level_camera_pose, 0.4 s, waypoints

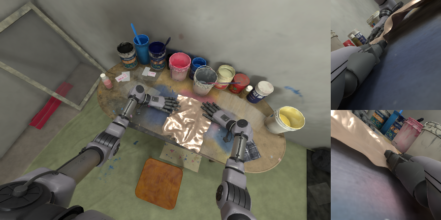R 283 791 307, -22 92 32, -54 -38 75, 30, tips 56 104 75, 30 143 97, 5 154 101, -20 145 98, -45 124 84. L -4 792 368, 40 91 -4, -91 40 11, 30, tips 55 -104 75, 30 -144 97, 5 -154 101, -20 -147 96, -44 -122 85. Base. Camera 1247, 0 91 42, 100 0 0
R571698327478592532446462575030t500500500i500500500m500500500r500500500l500500500 L499698342540591496409540511030t500500500i500500500m500500500r500500500l500500500 B500500500

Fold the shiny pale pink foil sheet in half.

R570698327478592532446462575026i499494507m500498502r500502498 L499698342540591496409540511026i500501501m500504505
